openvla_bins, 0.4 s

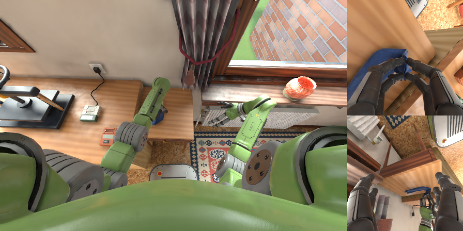R 261 -6 758, -48 15 86, -48 78 -40, 126, tips 18 -74 147, 18 74 147, -18 74 147, -18 -74 147. L -134 5 825, -28 63 72, -69 39 -61, 1, tips 18 8 145, 18 -9 144, -18 -10 144, -18 6 144. Base. Camera 1545, 0 -45 -89

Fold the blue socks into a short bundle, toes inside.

128 128 128 128 128 128 255 128 128 128 128 128 128 128 128 128 128 128 128 138 124 143 120 112 125 0 128 128 128 128 129 127 128 128 128 128 128 128 128 128 128
